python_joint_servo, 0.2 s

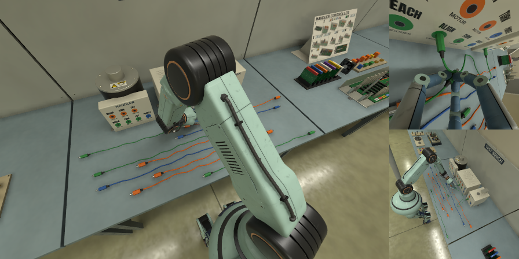R joints -18 40 111 90 -55 33, 531 -30 52, 45 -69 -57, -57 -71 41, 6, tips 0 -14 146, 5 3 143, -10 9 146. Torso joints 280. Base. Head -22 55. Camera 39 183 669, 53 -22 -82, -38 -93 0
arm.servo_j([-0.308, 0.701, 1.932, 1.566, -0.953, 0.578])
arm.gripper.move(0.006)
arm.move_thumb(0.000, -0.014, 0.146)
arm.move_index(0.005, 0.003, 0.143)
arm.move_middle(-0.010, 0.009, 0.146)
torso.move(0.280)
base.move(0.000, 0.000, 0.000)
head.move(-0.385, 0.961)

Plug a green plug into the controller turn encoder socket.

arm.servo_j([-0.271, 0.658, 2.036, 1.358, -0.890, 0.661])
arm.gripper.move(0.000)
arm.move_thumb(0.000, -0.009, 0.144)
arm.move_index(0.004, 0.002, 0.143)
arm.move_middle(-0.006, 0.003, 0.143)
